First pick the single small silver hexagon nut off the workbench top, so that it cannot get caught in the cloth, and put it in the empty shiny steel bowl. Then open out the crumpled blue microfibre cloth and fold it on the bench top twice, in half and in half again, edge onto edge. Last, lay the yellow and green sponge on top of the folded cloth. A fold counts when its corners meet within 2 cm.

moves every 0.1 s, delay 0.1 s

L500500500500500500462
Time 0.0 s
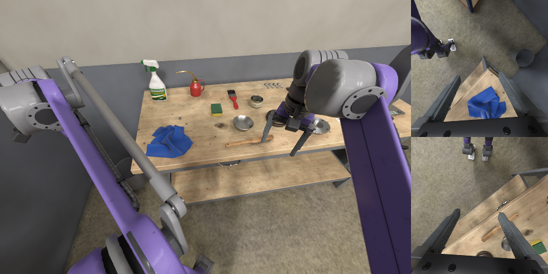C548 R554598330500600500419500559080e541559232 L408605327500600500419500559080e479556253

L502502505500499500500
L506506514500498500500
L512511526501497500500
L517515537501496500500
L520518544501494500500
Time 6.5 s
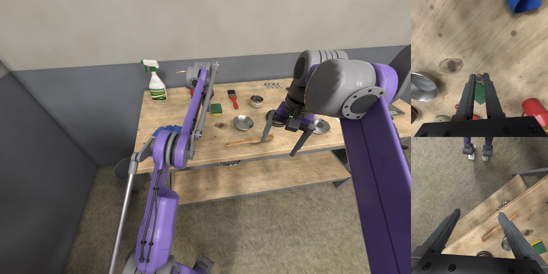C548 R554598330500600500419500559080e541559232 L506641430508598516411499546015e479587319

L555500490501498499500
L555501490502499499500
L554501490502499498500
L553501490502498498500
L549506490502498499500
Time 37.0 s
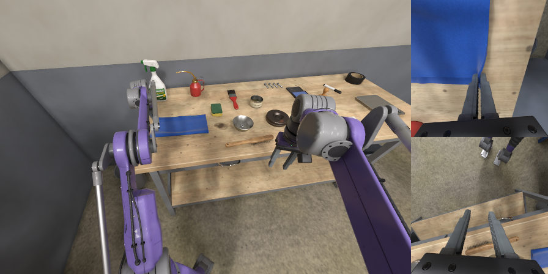C548 R562621327500600500403500523037e541558226 L424660433502598521402506481004e450585320

hold
hold
hold
hold
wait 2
L500498500
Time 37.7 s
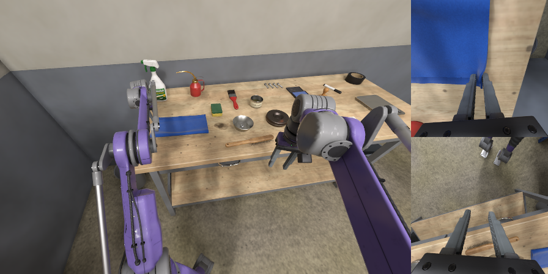C548 R562621327500600500403500523037e541558226 L424660433502598521402506481013e450585320

L500496500
L500497500
L500499500
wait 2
L500503500500500500506
L500505500
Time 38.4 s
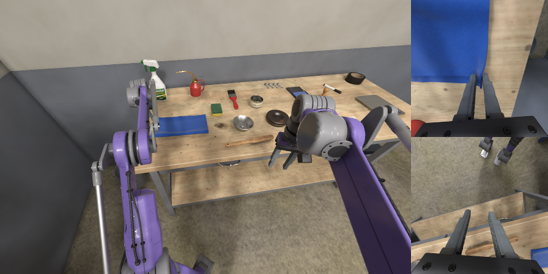C548 R562621327500600500403500523037e541557226 L424658433502598521402506481013e450585320

L500504500
hold
hold
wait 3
L500500500500500500508
hold
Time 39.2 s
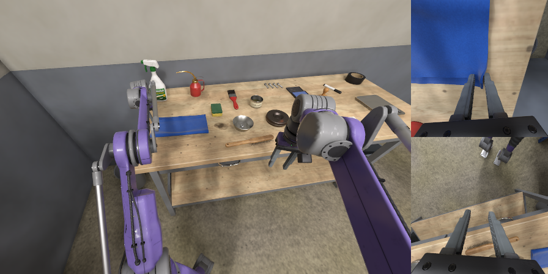C548 R562621327500600500403500523037e541558226 L424660433502598521402506481020e450585320

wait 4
L500500500500500500473
hold
L500499500
hold
hold
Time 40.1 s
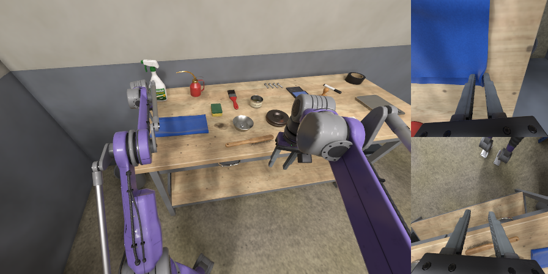C548 R562621327500600500403500523037e541558226 L424660433502598521402506481004e450585320

hold
hold
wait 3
L499496506
L498494512
L497499514
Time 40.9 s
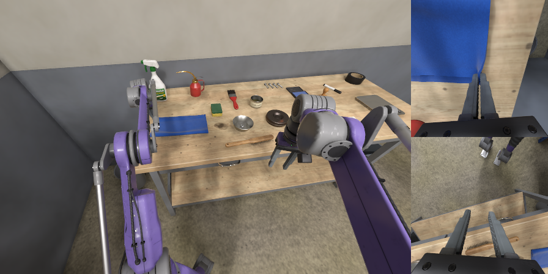C548 R562621327500600500403500523037e541558226 L423658435502598521402506481003e449586321

L497505513
hold
L500502502
L500500500
hold
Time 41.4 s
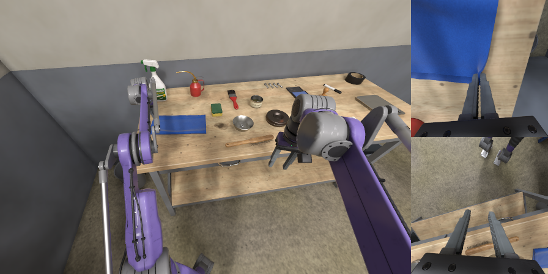C548 R562621327500600500403500523037e541558226 L422659439502598521402506481003e448592325

L500499500
L502491498500501501500
L505481495500503501500
L507470492500504502500
L508465492499505503500
L508470497500507503500
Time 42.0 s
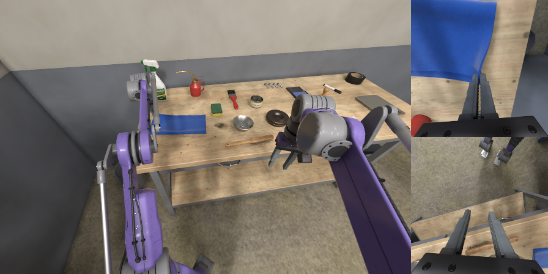C548 R562621327500600500403500523037e541557226 L425650436500598521401503485003e450588322

L506481505501508503500
L501501512501507502500
L497518517501505501500
L496523515500503500500
L496520510500502500500
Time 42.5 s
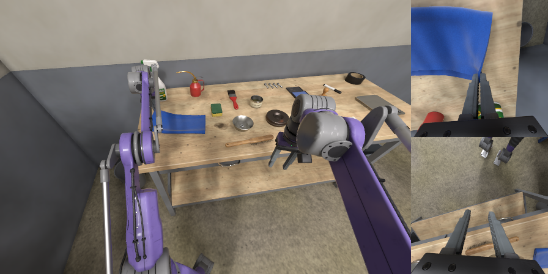C548 R562621327500600500403500523037e541557226 L426647440499598522400500496003e449593326

L497518506500501500500
L498518504
L498518504499500500500
L498516503
L499509502
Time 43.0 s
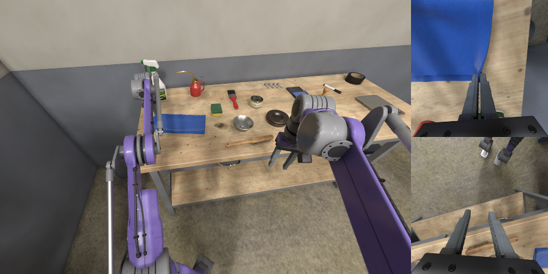C548 R562621327500600500403500523037e541558226 L424658444499598521400500498003e448601330

hold
L500500500
hold
R499500502500500500493 L500499499
R493502507502498501500 L501494496
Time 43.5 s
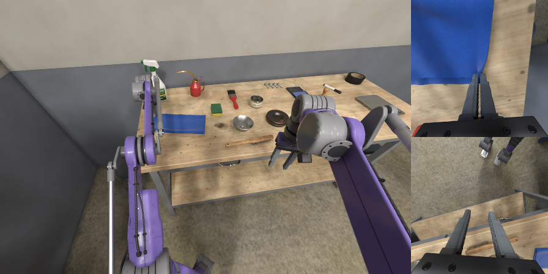C548 R562621327500600500403500523037e541558226 L424659444499598520400500498003e448601330

R485504515503496501500 L502487492
R476506524505494502500 L503479486
R469508533506493502500 L504474482
R465509536507492502500 L505471480499501500500
R463510538508491503500 L505471479
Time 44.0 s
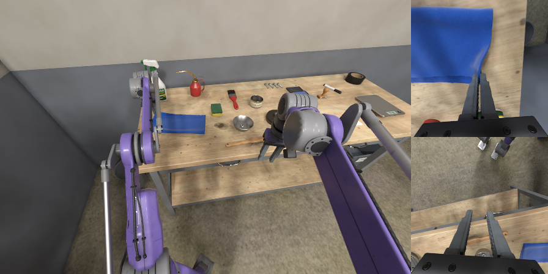C548 R550624340497600508401496513030e541560233 L426649438499598521400500498003e450588323

R462510538508491503500 L504475476
R463510538508491502500 L503479474
R463509538508491502500 L503484472
R463509538508491502500 L503488470
R463509538509491501500 L503491469
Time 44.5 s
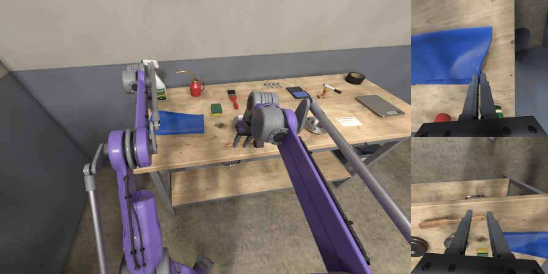C548 R529629361491597521401491494030e537565245 L428638424499598520400500498003e454573308

R463509538509491501500 L503492469
R463508538509491501500 L503494469
R463507538509492501500 L502497469
R463506538509492501500 L502501468
R463504538509491500500 L502503467
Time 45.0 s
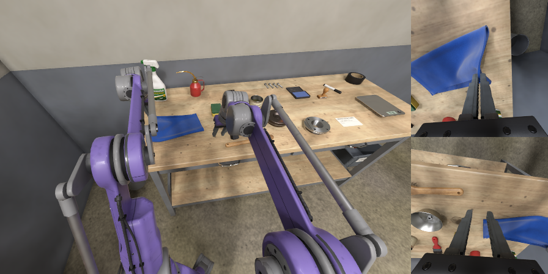C548 R509634382485593534403492477030e531575259 L429635406499598520400500498003e459563292

R463503538510491500500 L502505466
R463504538510492500500 L502506465
R467506534508493500500 L501510459
R473508528507494500500 L501514454
R483509518505497500500 L501516454
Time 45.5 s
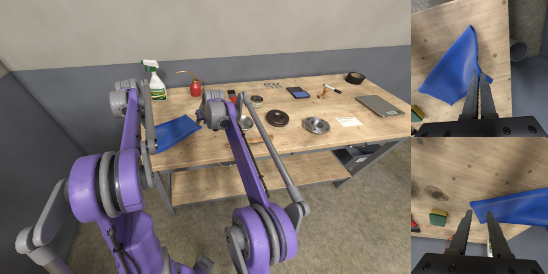C548 R490637402479587545408498461030e523591273 L430639386499598520400500498003e464556274

R491509509503499500500 L501517457
R496508504502499500500 L501514466
R498506502 L500510477
L500505489
hold
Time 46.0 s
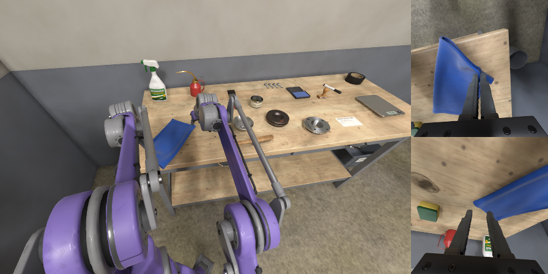C548 R486641406478585548409500459030e521593274 L430646368499598520400500498003e468555264

hold
hold
R491506502501497501500 L500500500
R481513505502493501500
R472518507503490502500
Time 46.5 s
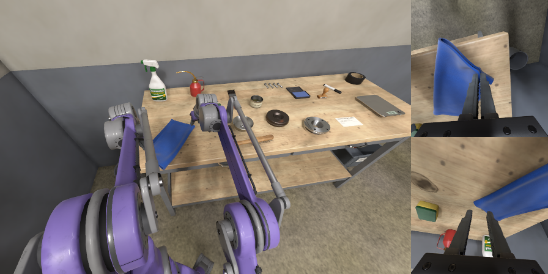C548 R484642406477584548410499457030e521594275 L430646367499598520400500498003e468555264

R467521508504488503500
R466522508505487503500
R468522507505488503500
R476520505504492502500
R486518503502495502500
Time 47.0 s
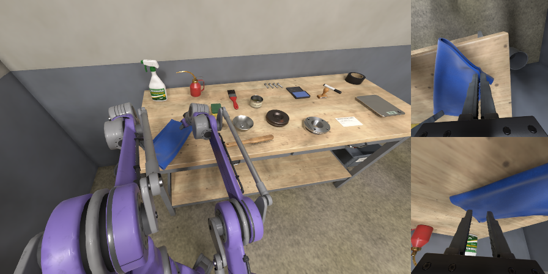C548 R467653410463579548421500439030e516604279 L430646367499598520400500498003e468555263

R495517501
R500515501
R500509500
hold
hold
